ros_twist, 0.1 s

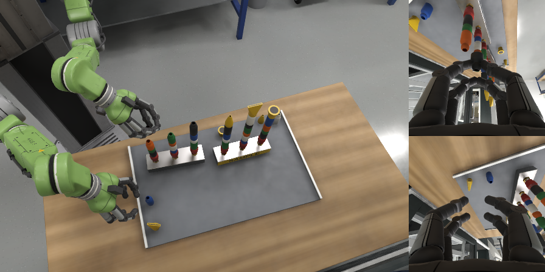R 640 -64 204, 25 26 -93, -72 70 1, 29, tips 18 -22 146, 18 22 147, -18 22 146, -18 -22 146. L 521 118 242, 52 36 -77, -58 82 0, 10, tips 19 12 145, 18 -14 146, -18 -4 145, -18 5 145. Base. Camera 912 -56 992, -32 31 -89, 69 73 1

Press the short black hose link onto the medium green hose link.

right_twist: {linear: {x: -0.014, y: 0.128, z: -0.173}, angular: {x: -0.16, y: 0.17, z: -0.27}}
right_gripper: {position: 0.029}
right_thumb: {thumb_x: 0.000, thumb_y: 0.000, thumb_z: 0.000}
right_index: {index_x: 0.000, index_y: 0.000, index_z: 0.000}
right_middle: {middle_x: 0.000, middle_y: 0.000, middle_z: 0.000}
right_ring: {ring_x: 0.000, ring_y: 0.000, ring_z: 0.000}
left_twist: {linear: {x: 0.149, y: 0.051, z: 0.058}, angular: {x: 0.05, y: -0.03, z: -0.22}}
left_gripper: {position: 0.000}
left_thumb: {thumb_x: 0.000, thumb_y: -0.026, thumb_z: -0.018}
left_index: {index_x: 0.000, index_y: 0.031, index_z: -0.030}
left_middle: {middle_x: 0.000, middle_y: 0.029, middle_z: -0.029}
left_ring: {ring_x: 0.000, ring_y: -0.034, ring_z: -0.029}
cmd_vel: {linear: {x: 0.000, y: 0.000}, angular: {z: 0.00}}
